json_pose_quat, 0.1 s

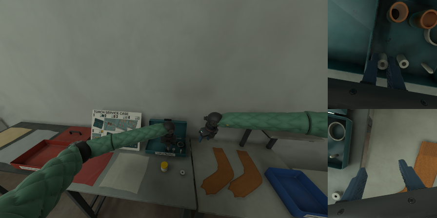R 714 -320 142, 20 6 -98, 26 -97 -1, 59. L 735 -68 48, 8 -2 -100, -18 -98 0, 17. Camera 156 -8 717, 87 -4 -49, -5 -100 0
{"right": {"position": [0.714, -0.320, 0.142], "rotation": [0.017, -0.986, -0.130, -0.105], "gripper": 0.059}, "left": {"position": [0.735, -0.068, 0.048], "rotation": [0.004, 0.995, -0.088, 0.042], "gripper": 0.017}}

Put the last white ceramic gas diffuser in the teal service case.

{"right": {"position": [0.714, -0.320, 0.141]}, "left": {"position": [0.735, -0.068, 0.044], "gripper": 0.000}}
